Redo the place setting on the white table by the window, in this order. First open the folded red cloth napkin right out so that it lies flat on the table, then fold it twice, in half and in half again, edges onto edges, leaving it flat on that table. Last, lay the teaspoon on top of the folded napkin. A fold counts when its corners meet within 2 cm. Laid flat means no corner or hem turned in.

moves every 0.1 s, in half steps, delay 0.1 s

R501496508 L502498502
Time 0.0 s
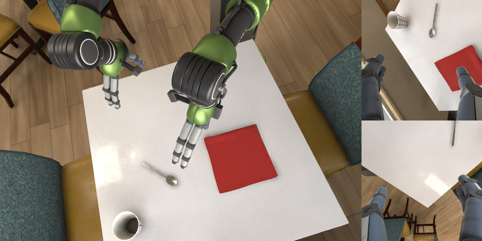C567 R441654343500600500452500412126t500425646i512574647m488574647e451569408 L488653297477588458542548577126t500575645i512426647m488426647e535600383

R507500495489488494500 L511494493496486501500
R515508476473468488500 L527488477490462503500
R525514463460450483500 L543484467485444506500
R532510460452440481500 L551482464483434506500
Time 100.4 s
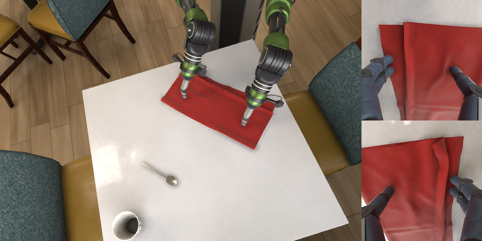C567 R485718377500600500556500583098t500443646i512557647m488557647e474667475 L539718346500600500445500417097t500557645i512444647m488443647e568669445

Rt500512500i500488500m500488500 Lt500488500i500512500m500512500
R499504504t500512500i500488500m500488500 Lt500487500i500513500m500513500
Rt500512500i500488500m500488500 Lt500487500i500512500m500513500
Rt500512500i500488500m500488500 Lt500488500i500512500m500512500
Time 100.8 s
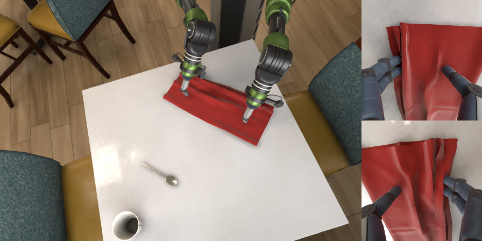C567 R485718377500600500556500583070t500456645i512543646m488543646e474667475 L539718346500600500445500417067t500543645i512458646m488459646e568669445

Rt500512500i500488500m500488500 Lt500488500i500512500m500512500
Rt500512500i500488500m500488500 Lt500488500i500512500m500512500
Rt500512500i500488500m500488500 Lt500488500i500512500m500512500
Rt500511500i500488500m500488500 Lt500495500i500504500m500503500
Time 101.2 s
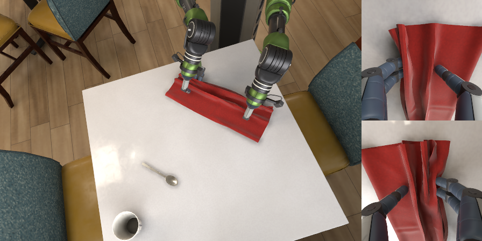C567 R485718377500600500556500583043t500470645i512530646m488529646e474667475 L539718346500600500445500417040t500529645i512472646m488472646e568669445

Rt500506498i500495499m500495499 Lt500488497i500509498m500509498
Rt500519494i500486496m500486496 Lt500476491i500518494m500518494
Rt500528487i500478492m500478492 Lt500469486i500525491m500525491
Rt500525489i500480493m500480493 Lt500478490m500519494
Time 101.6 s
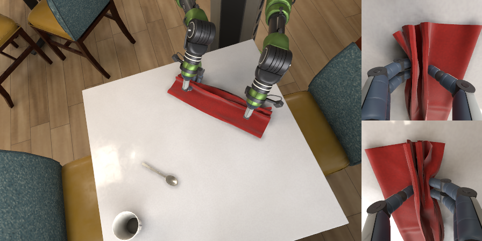C567 R485718377500600500556499583006t500490640i512514643m488513643e474667475 L539719346500600501445500417000t500506638i512489641m488489641e568669445

Rt500512496i500488497m500488497 Lt500492498i500510498m500510498
Rt500503501i500495500m500495500 Lt500498501i500505500m500505500
Rt500498503i500499501m500498501 Lt500502503i500501502m500502501
Rt500497503i500500501m500499501 Lt500503503i500499501m500500501
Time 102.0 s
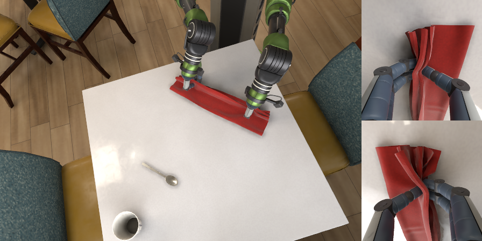C567 R485718377500600500556499583000t500494639i512510643m488511644e474667475 L539718347500600500445500417000t500507640i512490643m488490643e568669445

Rt500496503i500501501m500500501 Lt500504503i500498501m500499501
Rt500496503i500502502m500501501 Lt500504503i500498502m500498502
Rt500496502m500502501 Li500498502m500498502
Rt500497502i500502501 Lt500503502m500498502
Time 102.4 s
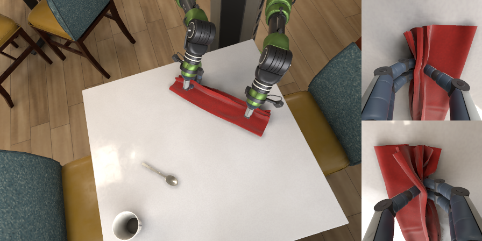C567 R485718377500600500556499583005t500490643i512511645m488511645e474667475 L539718346500600500445500417005t500511643i512488645m488489645e568669445

Ri500502501m500502501
Rt500497501m500502501
Rt500497501i500502501
Rm500502501 Lt500502501
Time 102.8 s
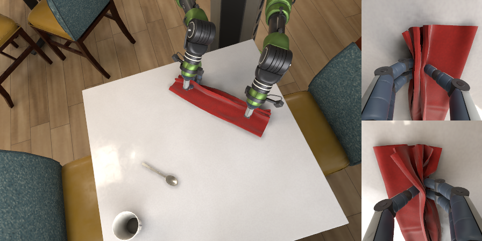C567 R485718377500600500556500583007t500488644i512512645m488512645e474667475 L539718346500600500445500417007t500512644i512488646m488489646e568669445

Li500499501
Rt500498501i500502501
hold
hold
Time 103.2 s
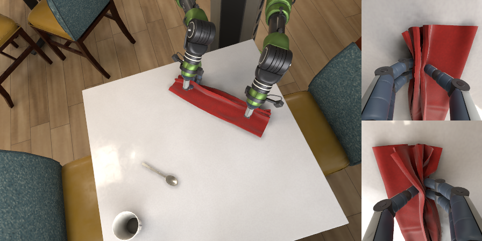C567 R485718377500600500556500583008t500487644i512512646m488512645e474667475 L539718346500600500445500417008t500513644i512488646m488488646e568669445

Rt500498501
hold
hold
hold
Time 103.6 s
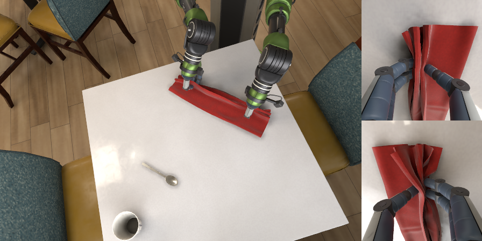C567 R485718377500600500556500583008t500487644i512513646m488513646e474667475 L539718346500600500445500417008t500513644i512488646m488488646e568669445

hold
hold
hold
hold
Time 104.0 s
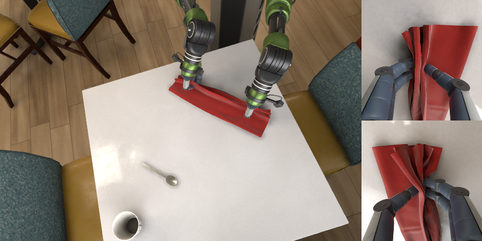C567 R485718377500600500556500583008t500487644i512513646m488513646e474667475 L539718346500600500445500417008t500513644i512488646m488488646e568669445

hold
hold
hold
Rt500478502i500515501m500515501
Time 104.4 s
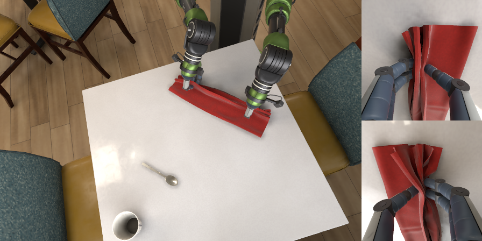C567 R485718377500600500556500583008t500487644i512513646m488513646e474667475 L539718346500600500445500417008t500513644i512488646m488488646e568669445

hold
Rt500478501i500515501m500515501
Ri500512500m500512500
hold
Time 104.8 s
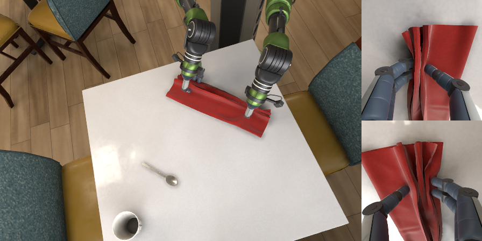C567 R485718377500600500556500583047t500465645i512528646m488528646e474667475 L539718346500600500445500417008t500513644i512488646m488488646e568669445

hold
hold
hold
hold
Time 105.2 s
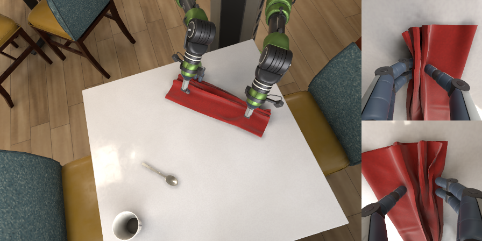C567 R485718377500600500556500583053t500463645i512533646m488533646e474667475 L539718346500600500445500417008t500513644i512488646m488488646e568669445

hold
hold
hold
Lt500521501i500486500m500486500
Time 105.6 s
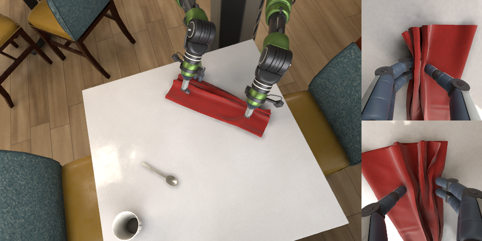C567 R485718377500600500556500583053t500463645i512533646m488533646e474667475 L539718346500600500445500417008t500513644i512488646m488488646e568669445

Lm500486501
Lt500522501i500485501m500485501
Li500487500m500486500
hold
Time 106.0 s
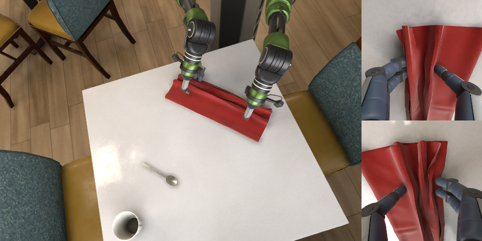C567 R485718377500600500556500583053t500463645i512533646m488533646e474667475 L539718346500600500445500417046t500535645i512472646m488473646e568669445

Li500494500
hold
hold
hold
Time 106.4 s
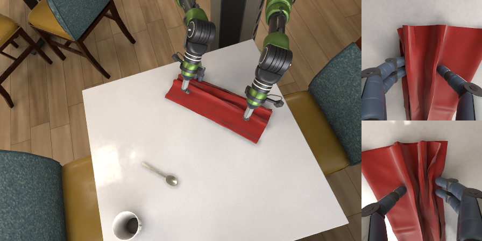C567 R485718377500600500556500583053t500463645i512533646m488533646e474667475 L539718346500600500445500417054t500537645i512467646m488466646e568669445

Rt500479500i500521500m500521500
Rt500476500i500523500m500522500
Rt500479500i500520500m500520500
Rt500489500i500513500m500513500
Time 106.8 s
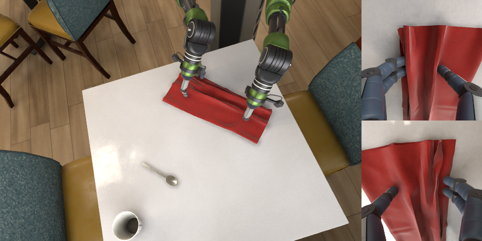C567 R485718377500600500556499583094t500441646i512553647m488553647e474667475 L539718346500600500445500417054t500537645i512467646m488466646e568669445

Rt500495500i500510500m500510500
Ri500508500m500508500
hold
hold
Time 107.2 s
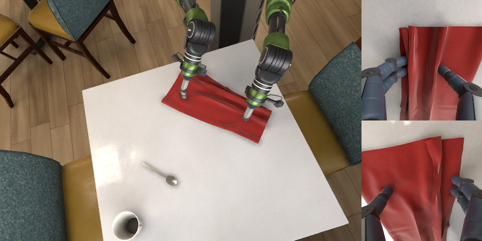C567 R485718377500600500556500583109t500437646i512563647m488562647e474667475 L539718346500600500445500417054t500537645i512467646m488466646e568669445

hold
Lt500510500i500489500m500490500
Lt500524500i500478500m500478500
Li500479500
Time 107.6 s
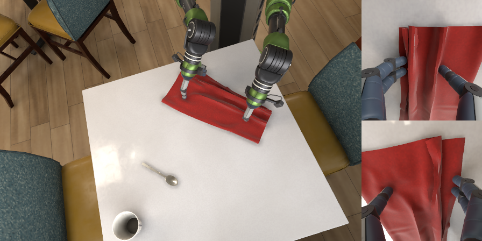C567 R485718377500600500556500583109t500437646i512563647m488563647e474667475 L539718346500600500445500417073t500547646i512458647m488457647e568669445

Lt500516500i500484500m500485500
Li500489500m500489500
Li500491500m500491500
Lm500493500
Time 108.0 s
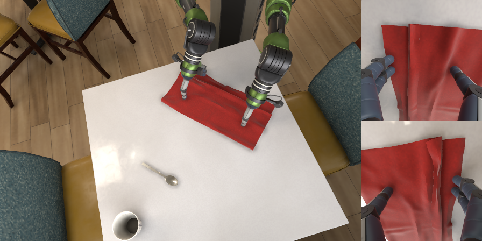C567 R485718377500600500556500583110t500437646i512564647m488563647e474667475 L539718346500600500445500417104t500562646i512441647m488441647e568669445

Li500496500
hold
hold
R500476502 L499476504
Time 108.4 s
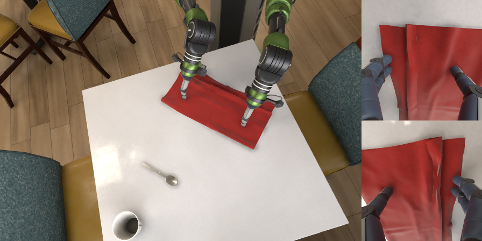C567 R485718377500600500556500583110t500437646i512564647m488563647e474667475 L539718346500600500445500417108t500563646i512438647m488436647e568669445

R500454502 L499452504
R500452500 L500452502
hold
hold
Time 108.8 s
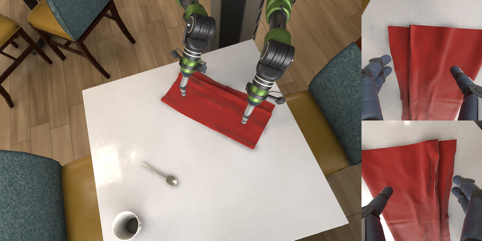C567 R485712377500600500556500583110t500437646i512564647m488564647e474667475 L539712346500600500445500417110t500563646i512437647m488436647e568669445

hold
hold
Ri500486501m500486501
Ri500476503m500476503
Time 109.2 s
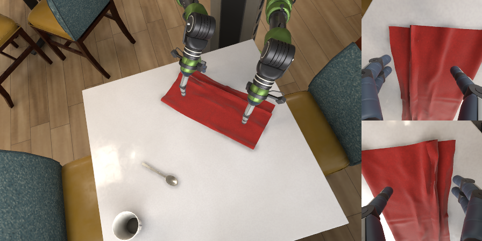C567 R485711377500600500556499583110t500437646i512563647m488563647e474667475 L539711346500600500445500417110t500563646i512437647m488436647e567669444

Ri500476502m500476502
Ri500477500m500477500
Ri500478499m500479499
Ri500481498m500481498
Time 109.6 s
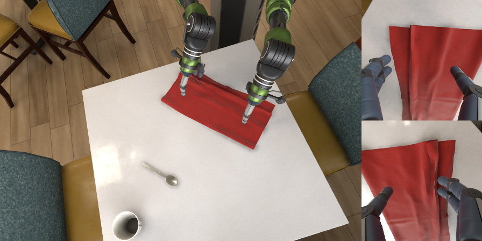C567 R485711377500600500556499583078t500437646i512531649m488531649e474667475 L539711346500600500445500417110t500563646i512437647m488436647e567669444

Ri500484498m500484498
hold
Rm500494499
hold
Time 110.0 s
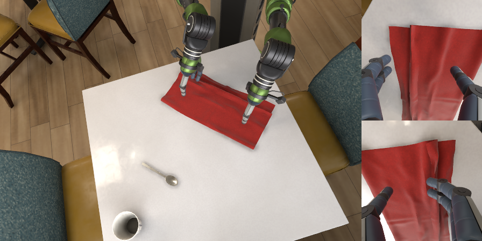C567 R485711377500600500556499583063t500437646i512516647m488516647e474667475 L539711346500600500445500417110t500563646i512437647m488436647e567669444

hold
R496502499 L494496511500514498500t500510500i500491500m500492500
R491506495 L489494521499528496500t500512500i500489500m500490500
R487508492502500498500 L484494526499538496500
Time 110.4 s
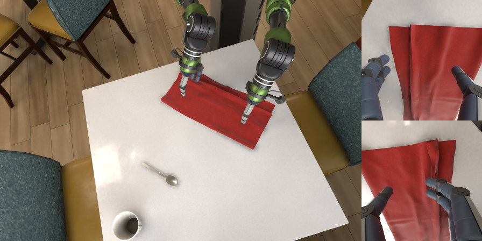C567 R485712377500600500556499583062t500437646i512515647m488515647e474667474 L538711348501600500439501421126t500572646i512428647m488429647e568669445

R487510492 L484494528499542494500i500498500
R489510492 L484492528501542494500
R491508495 L484492528501542494500
R494508497500500500500 L482494528503540494500
